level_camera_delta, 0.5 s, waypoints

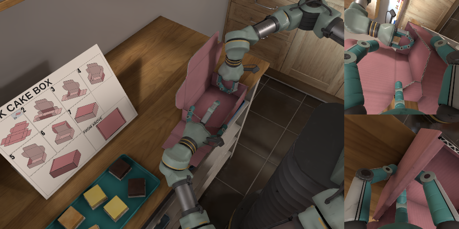R 231 805 771, 3 100 4, -55 5 -83, 3, tips 0 -17 145, 5 3 145, -5 3 145. L 144 731 583, 56 6 83, 64 61 -47, 117, tips 0 65 150, 46 -27 146, -66 -47 146. Base. Camera 1686, 1 78 62, 100 -1 0

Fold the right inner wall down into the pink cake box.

R499502499500500500521t500488500i514508501m486508501 L499504501498500497498t500495501i500500500m493507499 B500500500
